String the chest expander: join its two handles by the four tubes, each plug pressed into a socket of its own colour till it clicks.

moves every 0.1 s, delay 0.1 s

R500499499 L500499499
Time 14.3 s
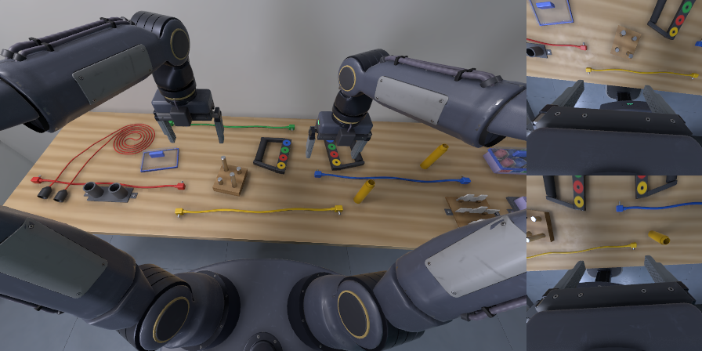C557 R542613340500600500600500498110e573532272 L456600342500600500600500498110e425531271

R500497499 L500497499
R500490499e500491501 L500490499e500491501
R500482499e500482500 L500482499e500482500
R500474499e500477500 L500474499e500477500
R500474498e500479499 L500474498e500479500
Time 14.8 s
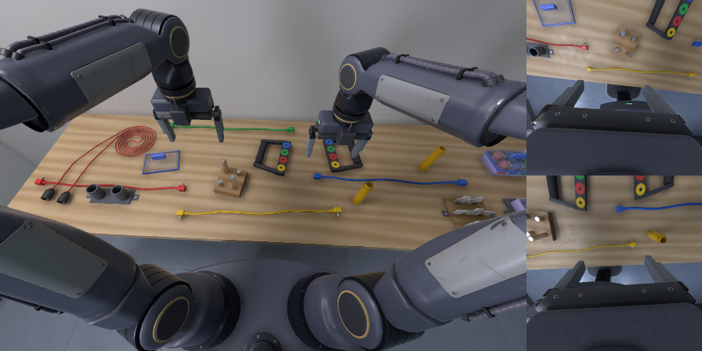C557 R542613340500600500600500498110e573532271 L456599342500600500600500499110e425531271

R500475499e500479500 L500476499e500479500
R499477499e500478501 L500478499e500478500
R500479499e500478501 L500479499e500478501
R500484499e500479502 L500483499e500478501
R500491499e499485502 L500490499e501485501
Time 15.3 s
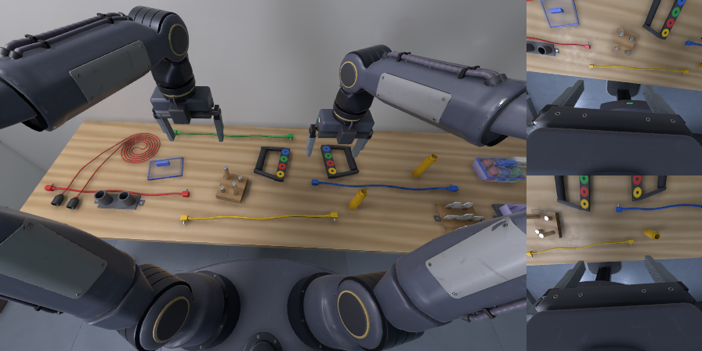C557 R542612340500600500600500498110e573532271 L456598342500600500600500498110e425531271

Re499494502
hold
hold
hold
hold
B501504500
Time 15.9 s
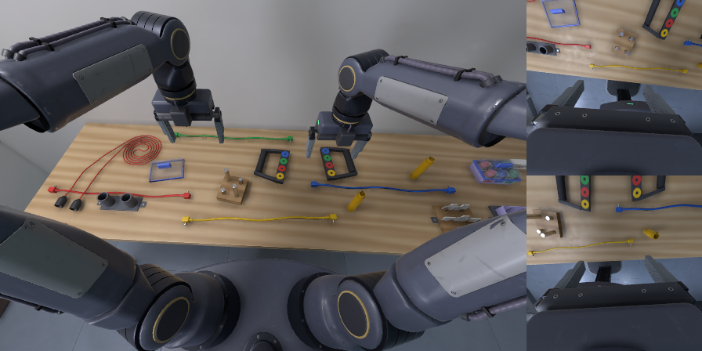C557 R542614340500600500600500498110e573532272 L456600342500600500600500498110e425531271

B504511499
B508521498
R497499500 B512530498
B516540498
B518546497
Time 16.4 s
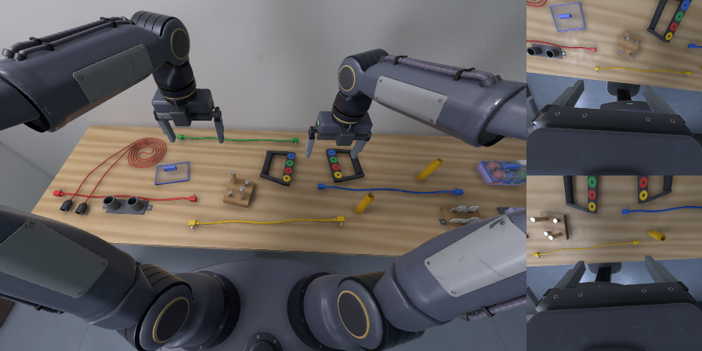C557 R542614340500600500600500498110e574532271 L456600342500600500600500498110e427531270

B521553497
B522558496
B525563496
B525565496
B526566496
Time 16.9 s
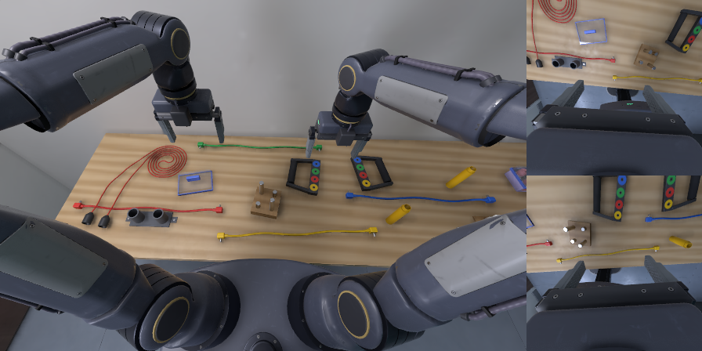C557 R542613340500600500600500498110e576532270 L456600342500600500600500498110e429531270

B526566496
B525563496
B523561496
B521555496
B520551497
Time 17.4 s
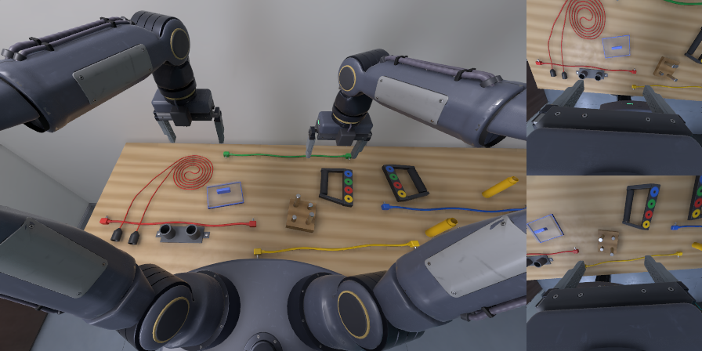C557 R543613340500600500600500498110e576532270 L457600342500600500600500499110e429531269

B517544497
B513534498
B510526498
B507517499
hold
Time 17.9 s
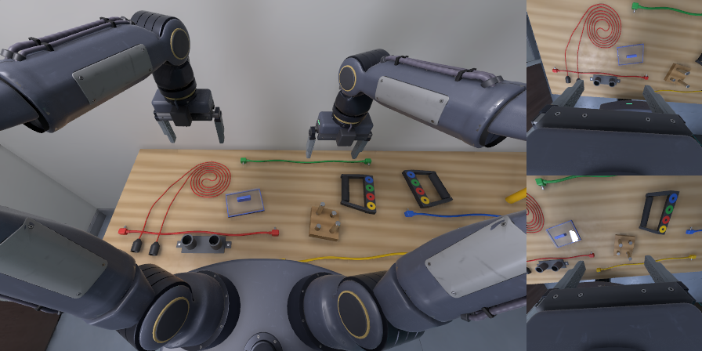C557 R543613340500600500600500498110e575532271 L457600342500600500600500498110e427531270

hold
hold
hold
hold
R492499505501500500460 L491500504500500500460
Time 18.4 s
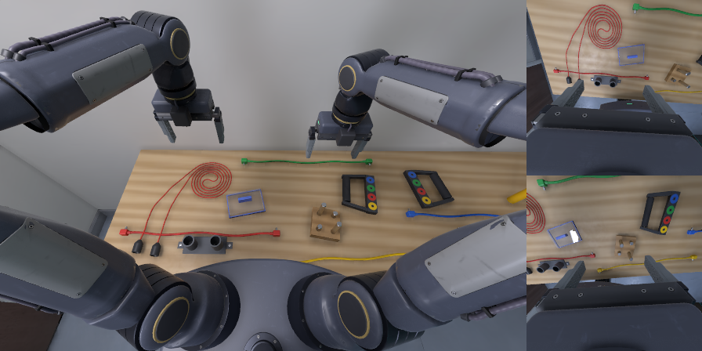C557 R542613340500600500600500498110e573532271 L456600342500600500600500498110e425531271

R484499513502500500460 L482501509500500500460
R470499525503500500460 L465509518500500500460
R458500535504501500460 L453519526
R448501542505501500460 L448536529500500500460
R447505543506500500460 L454548524500500500460
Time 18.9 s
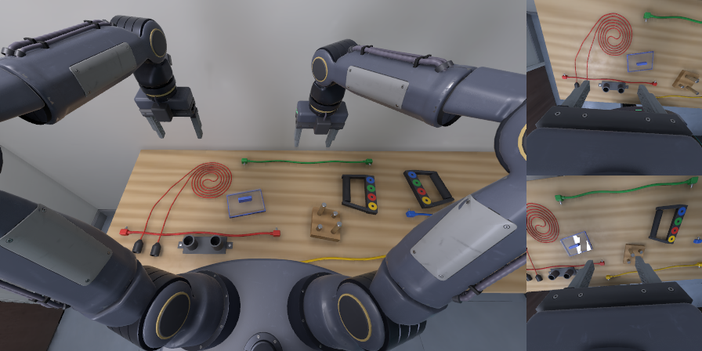C557 R528613352500600504600500498069e568534282 L441606351500600500600500498081e425532275

R447516542506500500469 L469552515500500500462
R447530543506500500500 L485549506
R447545544506501500500 L496539501
R449554543507501501500 L500525499
R448559543507500501500 L501513499
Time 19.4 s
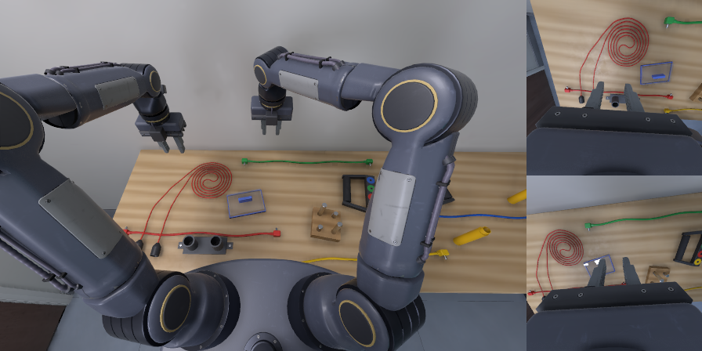C557 R501628375501599513600500497030e549545305 L430629357500600499600500498036e424536286

R450561543506500500500 L501505499
R457561536505500500500
R469558527505500501500
R483552516
R493547507
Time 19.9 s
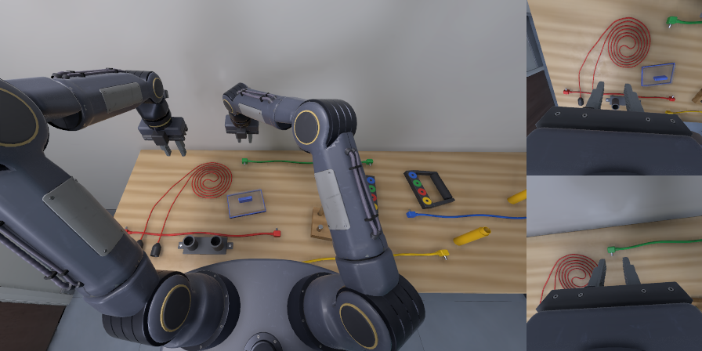C557 R479659393501598521600500497030e526570323 L430632357500600499600500498036e424537288

R500532502
R501519499501500500500
R502507499
hold
hold
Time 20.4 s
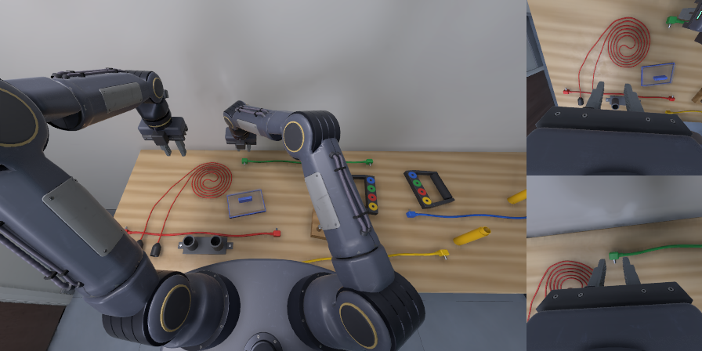C557 R478672394500597523600500497030e522579326 L430632357500600499600500498036e424537288

R501499499
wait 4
R502498498 L502498498
hold
L502498498
hold
hold
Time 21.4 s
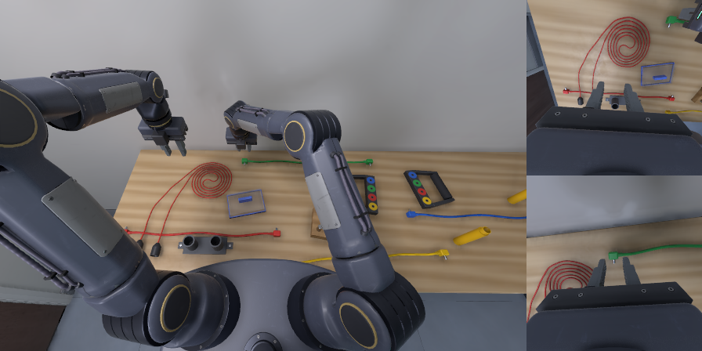C557 R478672394500597523600500497030e522579326 L430632357500600499600500498036e424537287

R500504496
R500510492
R499518487500501500500
R499524484e497506502
R499529485
R500530490
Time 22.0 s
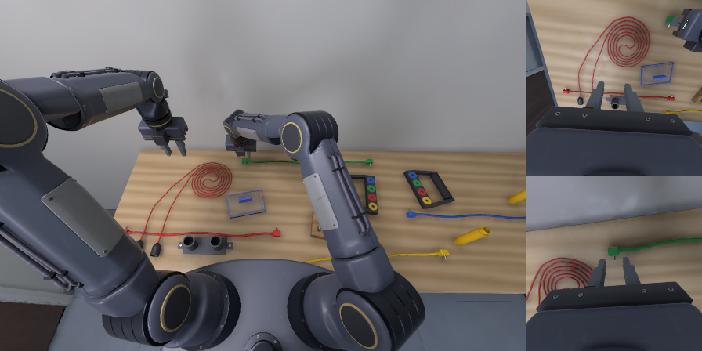C557 R477679390501597522600500496030e521580326 L430632357500600499600500498036e424537287

R500528496
R501524500
R501516502
R501508502
R501503500
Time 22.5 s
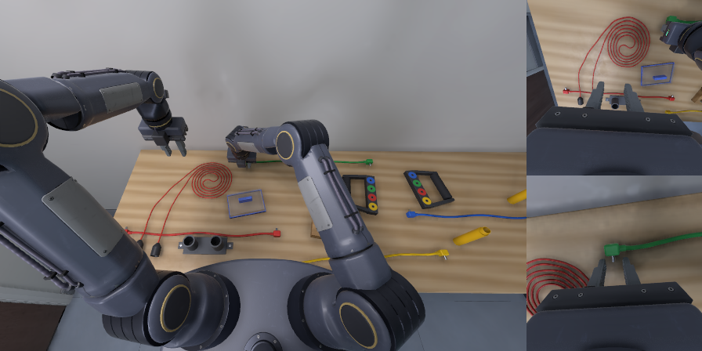C557 R477693388501597522600500496030e518588328 L430632357500600499600500498036e424537287

hold
hold
hold
R500499499500500500470
hold
hold
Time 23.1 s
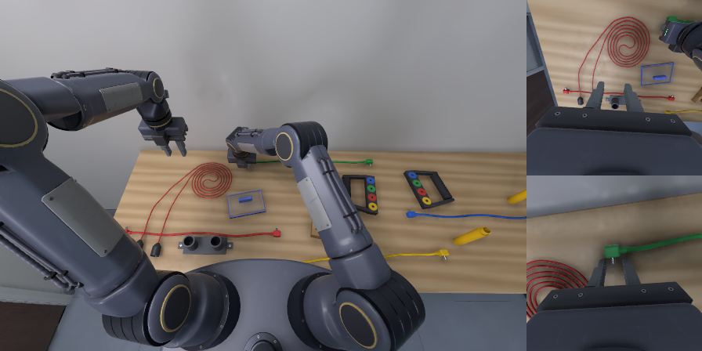C557 R477694388501597522600500496030e518589328 L430632357500600499600500498036e424537287

R501499499
hold
hold
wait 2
R502491499
R503480499 L502499499501500499500
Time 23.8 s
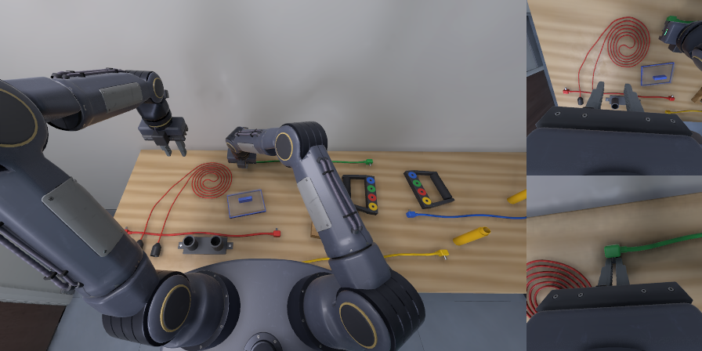C557 R477694388501597522600500496006e518589328 L430632357500600499600500498036e424537287

R510463498 L505499500501500495500
R520449496 L510498502500500491500
R532440495499496501500 L522496507500500487500
R540438494499490503500 L535495511500500485500
R545439494498480507500 L544494514500500484500
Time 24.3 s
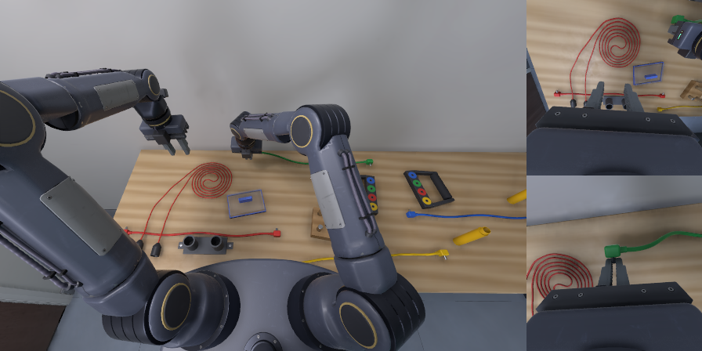C557 R485673387500597522600501498006e527572324 L435631358512599500599488498036e423538288

R546439494499472510500e581472486 L548494516500500483500
R548440494501467512500e586482483 L550493517500500483500
R546447493503465513500 L549493516500500484500
R542461494505465513500 L548493516500500484500
R537478495507466514500 L548494516500500483500
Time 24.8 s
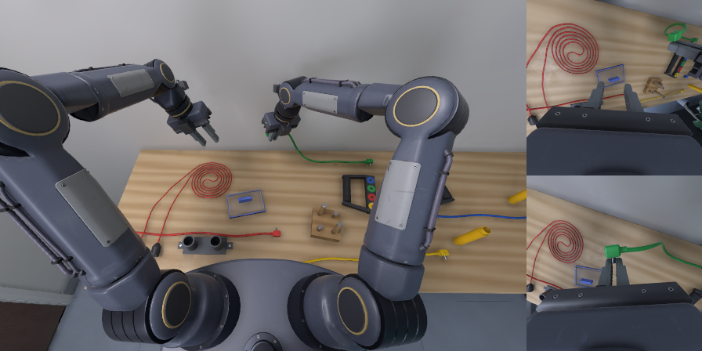C557 R507643384473595517588517545006e566557315 L459628367541591499591459498036e423542297

R526490497510466515500 L549493517500499482500
R514497498512468516500 L548493517500499483500
R505499498514469516500 L548493517500500484500
R502500499516471517500 L548494516501500484500
R500500499518474517500 L549496515501500486500
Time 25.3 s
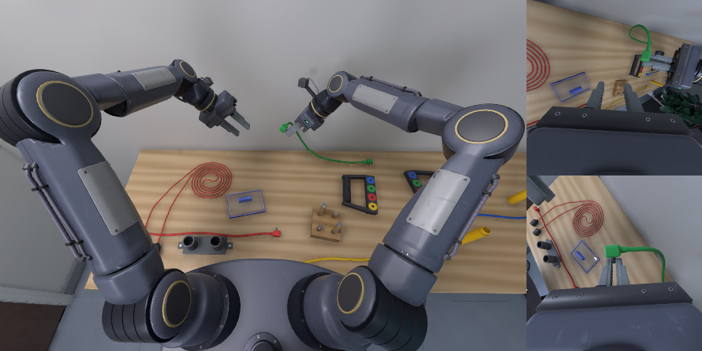C557 R519637383442581507541521589006e591569312 L484625376566575499575434499036e424550308

R500499498517477516500 L549499514500500488500
R500499499514482512500 L547507510500500492500
R500499499510489508500 L542514506
R499499499505495504500 L533517501
L525516499
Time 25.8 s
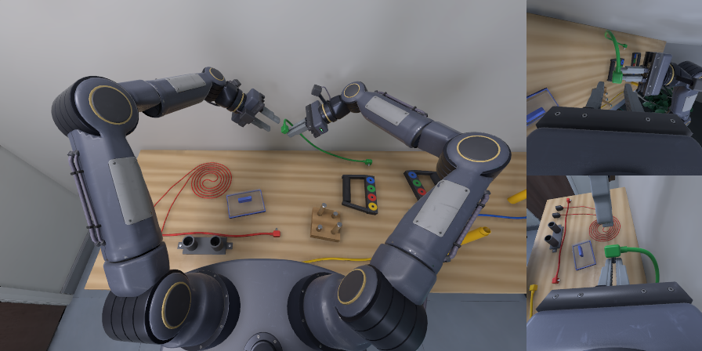C557 R519637383422563502503502600006e600586313 L508627383578563499563422499036e431559318

L514512499
L507506499
L502502499
hold
hold
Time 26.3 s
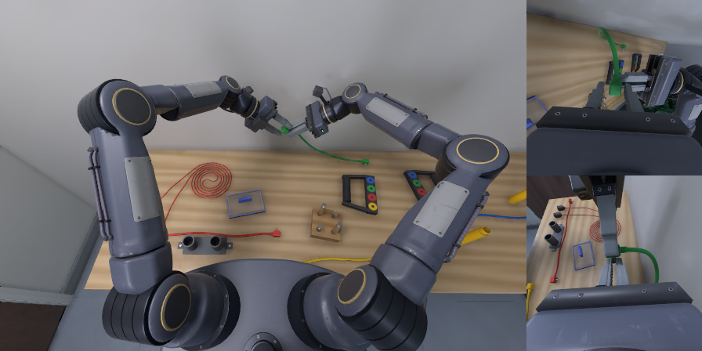C557 R519637383422562501502500600006e601587313 L516633383578563499563422499036e435562322

hold
hold
hold
R498499499 L497499499
hold
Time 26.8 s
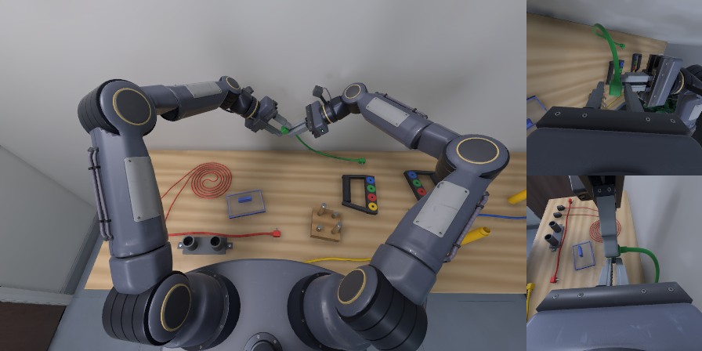C557 R519637383422562501502500600006e601587313 L516633383578563499563422499036e435562322

R498499498
hold
hold
L499499499500500500464
hold
hold
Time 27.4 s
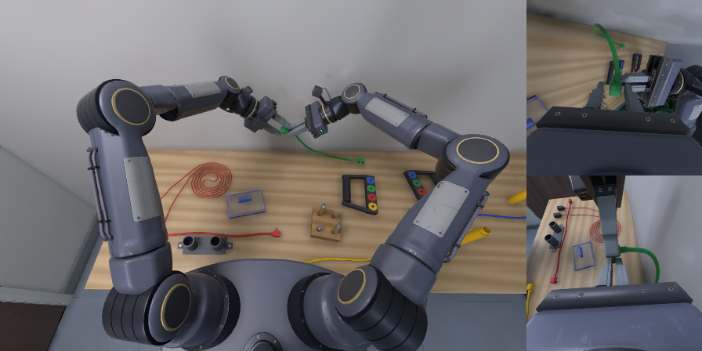C557 R519637383422562501502500600006e601587313 L516633383578563499563422499036e435562322

hold
hold
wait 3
R500499499500500500524
hold
hold
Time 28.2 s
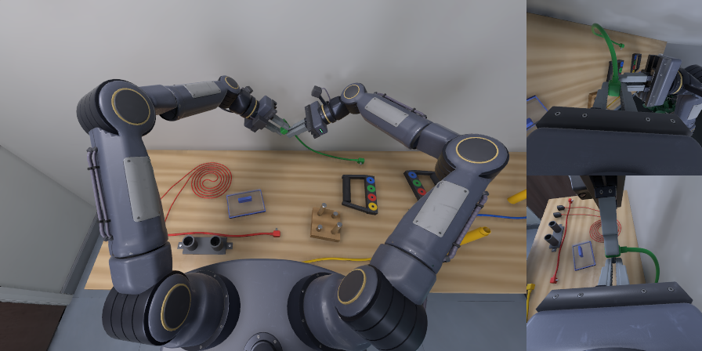C557 R518637383422562501502500600006e600587313 L516632383578562499562422499021e435562322

hold
hold
hold
R499499499
R500499499
R502497499
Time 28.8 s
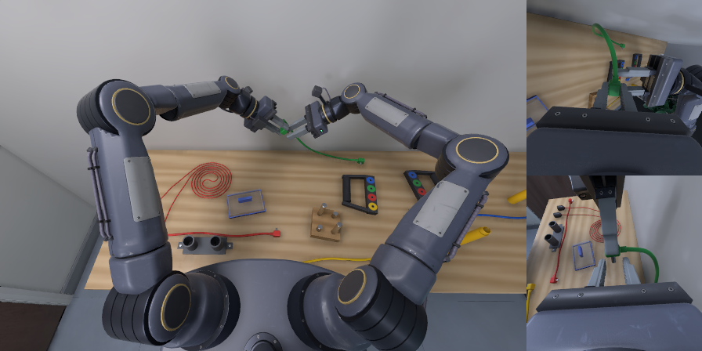C557 R519637383422562501502500600030e600587313 L516633383578563499563422499021e435562322

R509492499
R516486499
R522483498499501499500 L500499498
R528485499497504497500
R536490502492510493500e503487491
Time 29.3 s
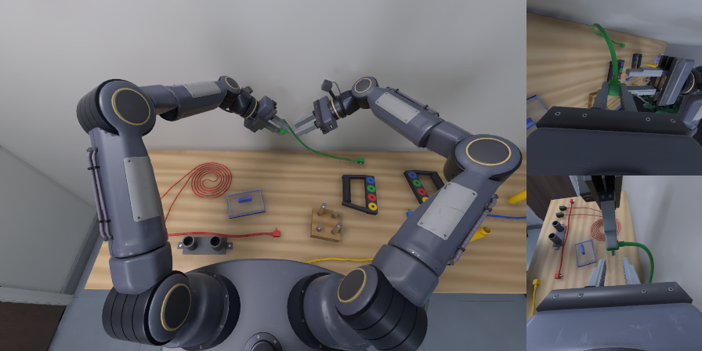C557 R525632383422562501502501600030e602584311 L516633383578563499563422499021e435562322

R545496505487516488500e500483491
R554499506484521485500
R560499507483526483500
R564499508484529482500
R562499507486530483500
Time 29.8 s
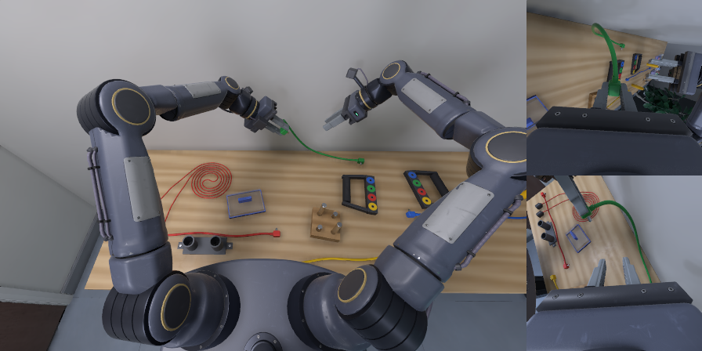C557 R553630386441581508540521589030e602574305 L516633383578563499563422499021e435562322

R564499507488532484500
R564503508490533485500
R565513508492534485500
R563527508495534485500
R563542507497534486500e502511506
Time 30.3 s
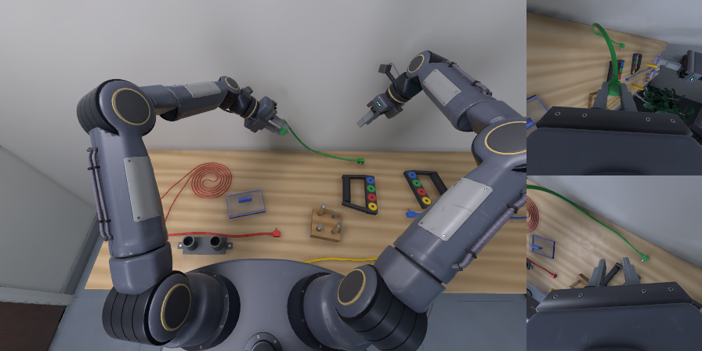C557 R587634391473595516587517546030e598567303 L516633383578563499563422499021e435562322

R559554506499532487500e505519510
R549559505501527490500
R533556504502519493500
R516552501501510496500
R504543500
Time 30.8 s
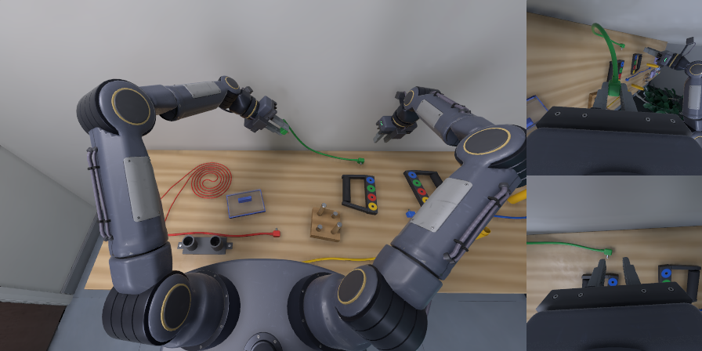C557 R612661394499598522600501501030e600575307 L516633383578563499563422499021e435562322

R499528499
R499514499
R499505499
R499501499
hold
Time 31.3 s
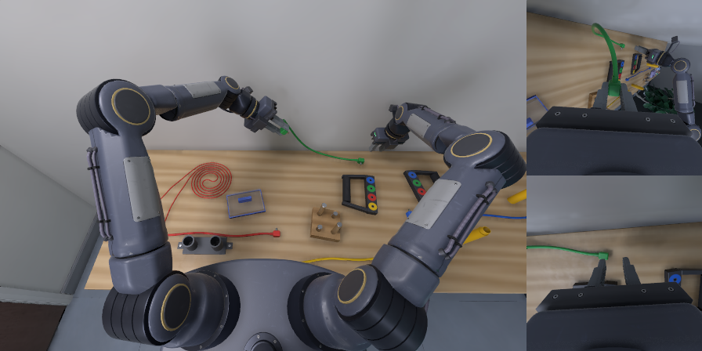C557 R613672394500598522600500500030e601581310 L516633383578563499563422499021e435562321

hold
R495503496501503500500
R490509492501505500500
R484517487500509500500
R480524485500511500500
R481528486500510500500
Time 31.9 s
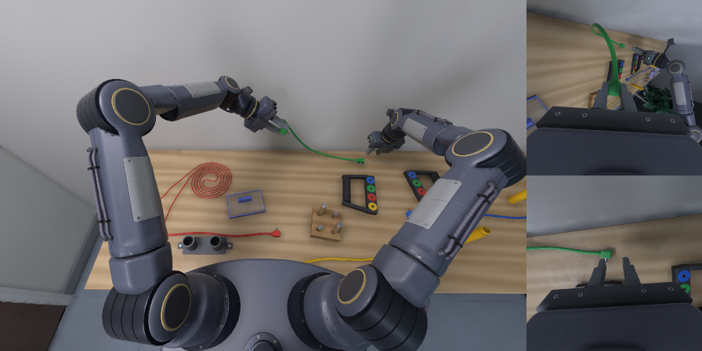C557 R609676391502597522600500493030e600579310 L516633383578563499563422499021e435562322

R486529490500508500500
R493527496
R497523501
R500516502
R500508501 L499499499
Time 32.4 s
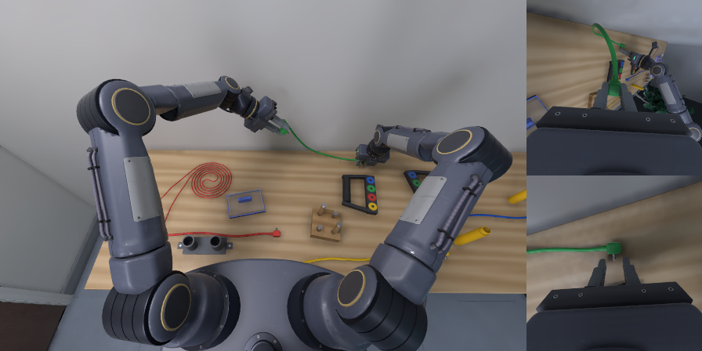C557 R604691388504597522598500481030e597583314 L516633383578563499563422499021e435562322

hold
R500500499
hold
hold
R499498500500500500470
hold
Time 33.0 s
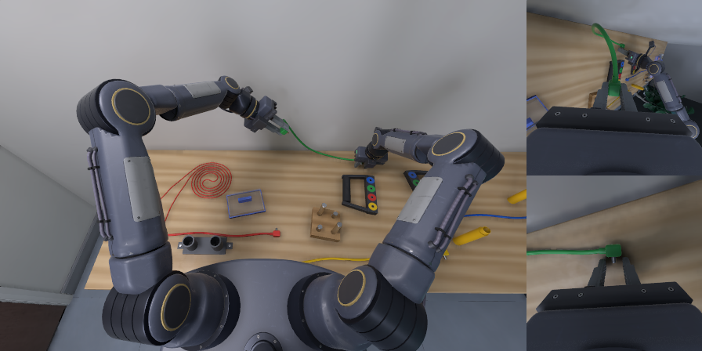C557 R604693388504597522598500482030e597585315 L516633383578563499563422499021e435562322

hold
hold
hold
hold
hold
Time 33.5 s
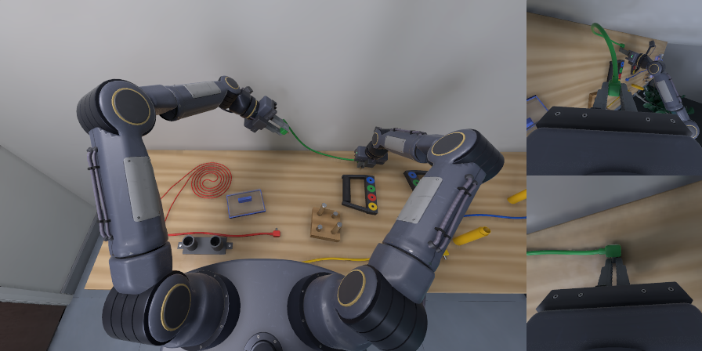C557 R604693388504597522598500482007e597585315 L516633383578563499563422499021e435562322

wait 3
R499491499 L499499499501500500500
R499480499 L499499499503502501500
R499462499e501479489 L498499499507506505500
R499450498e500473486 L495499499511510509500
R500439499e498469483 L487499498516515512500
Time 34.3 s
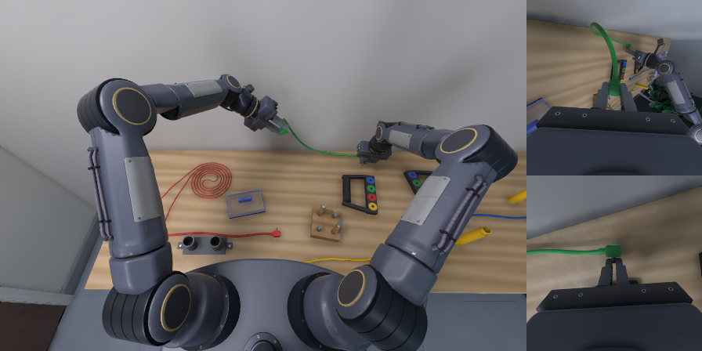C557 R604686388504597522598500482006e597580313 L516633383576565499565424493021e436561321

R499438499 L477499499518519514500
R497436499498499500500 L466499499518521516500
R495437498496497500500 L458499500517522516500
R488439497494496500500 L448499499516523515500
R482440495494495500500 L440499499515524516500
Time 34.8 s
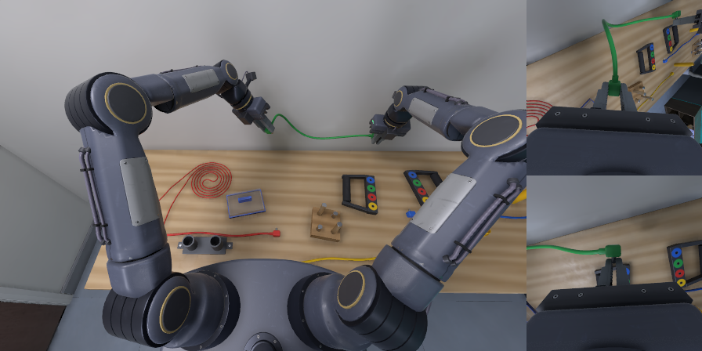C557 R603651388504598519599499484006e595564305 L500632383554584499570454446021e437556317

R473451492493495501500 L440498498513525516500
R469464491493495501500 L444498498511526516500
R467480491493495501500 L447499498510527516500
R467493491494496501500 L452499498508526516500
R467499490494496501500 L453499497507526516500
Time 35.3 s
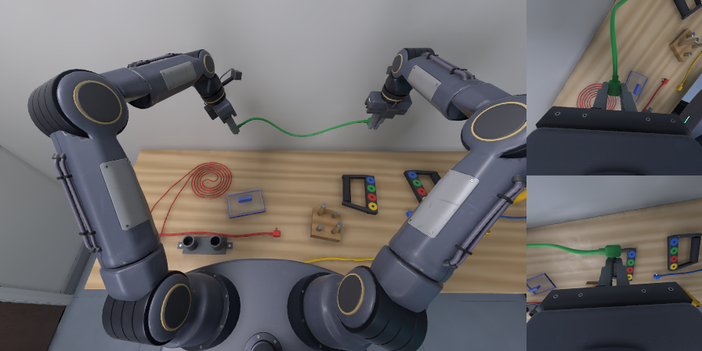C557 R589632385501600507600499493006e588557303 L471632383528596499545486412021e431552312

R468500490495496501500e493500506 L453498497506527516500
R469499491496497501500e494500504 L456499497504526515500
R474499492498498500500e494498503 L463499498502523513500
R481499494499499500500 L474499499501516509500
R490499496 L485499499500508505500
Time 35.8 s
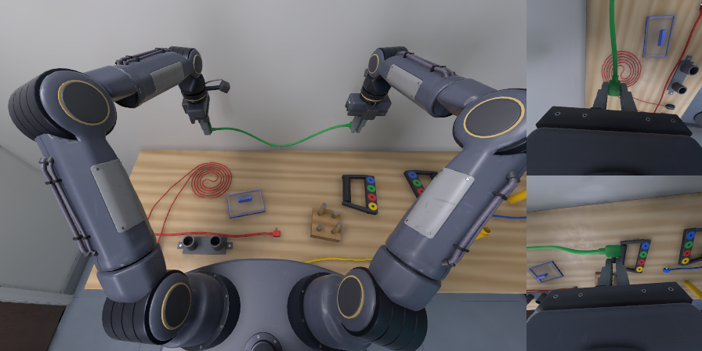C557 R573632380500600500600500499006e584555304 L449632382502600500503500400021e428550309

L495499498500503502500
hold
L500499499
hold
L500500499
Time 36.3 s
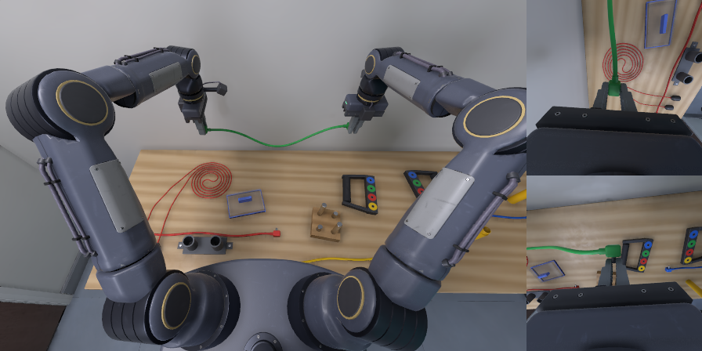C557 R572632380500600500600500498006e583555304 L447632382500600500498500400021e428550309

B500497500
B499492500
B498485500
B498477500
B497469500
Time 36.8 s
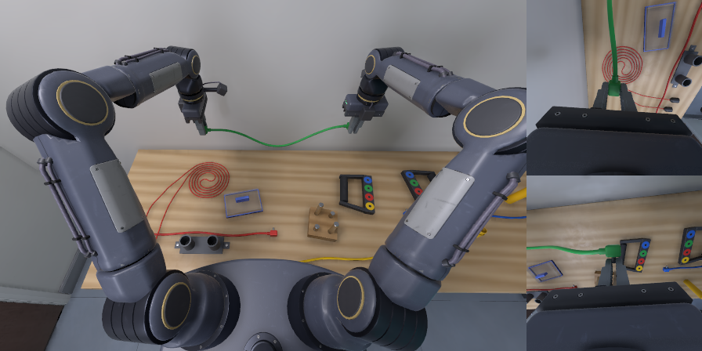C557 R572632380500600500600500498006e584555304 L447632382500600500499500400021e428550309

B496462500
B496456500
B495450500
R501500499 B495445500
B494439500
